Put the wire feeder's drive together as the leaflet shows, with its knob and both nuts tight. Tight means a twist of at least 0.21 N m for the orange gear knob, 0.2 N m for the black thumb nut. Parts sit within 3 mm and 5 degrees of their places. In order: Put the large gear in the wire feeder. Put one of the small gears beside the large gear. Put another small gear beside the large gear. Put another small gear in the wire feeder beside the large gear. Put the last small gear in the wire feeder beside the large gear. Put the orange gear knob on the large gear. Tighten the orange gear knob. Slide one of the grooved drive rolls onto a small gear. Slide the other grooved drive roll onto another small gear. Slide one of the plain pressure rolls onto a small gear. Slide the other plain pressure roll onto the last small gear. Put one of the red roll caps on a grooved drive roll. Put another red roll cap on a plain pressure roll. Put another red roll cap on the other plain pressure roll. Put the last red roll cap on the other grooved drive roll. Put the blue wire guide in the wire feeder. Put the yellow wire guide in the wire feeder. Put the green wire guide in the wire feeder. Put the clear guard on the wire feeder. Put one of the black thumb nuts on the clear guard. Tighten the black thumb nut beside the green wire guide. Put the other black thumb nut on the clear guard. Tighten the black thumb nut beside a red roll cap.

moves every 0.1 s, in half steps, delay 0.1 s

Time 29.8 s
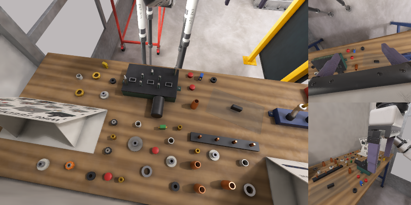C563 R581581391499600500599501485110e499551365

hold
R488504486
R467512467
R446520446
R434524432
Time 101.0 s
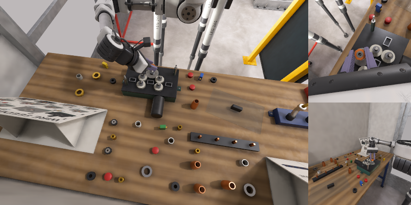C563 R498628360557574534551500414026e448595429

R500512500e500484502
R500510500e502480502
R500510500e500480502
R500510500e502488500
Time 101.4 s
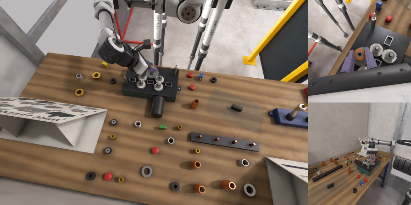C563 R498631360557574534551500414026e448592429

R500510500e500496502
R500510500e500506500
R500500500
hold
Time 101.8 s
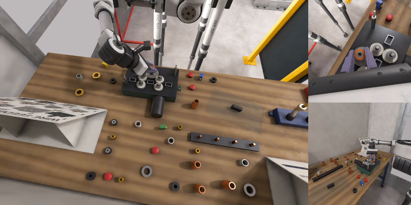C563 R498632360558574534551500414026e448591429

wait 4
R500500500500500500512
hold
hold
hold
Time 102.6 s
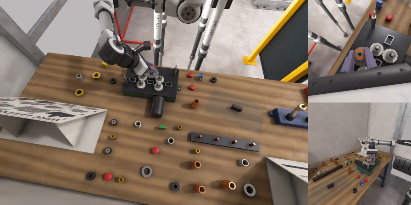C563 R498632360558574534551500414026e448591430

hold
hold
R500500498496500504500
R500502498490500514500
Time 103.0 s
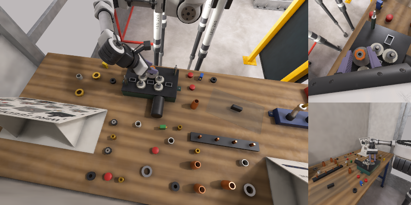C563 R498632360557575534551500414038e448591430

R498502500487500524500
R498502500485500528500
R498502498483500529500
R498502498483500529500
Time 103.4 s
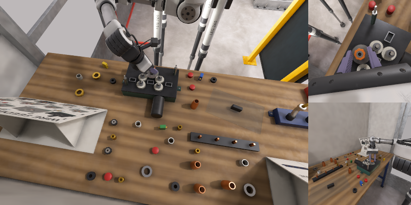C563 R498632360543587526551500414038e449586432

R496504498483500529500
R496504498483500527500
R498502498483500527500
R498502498485500526500
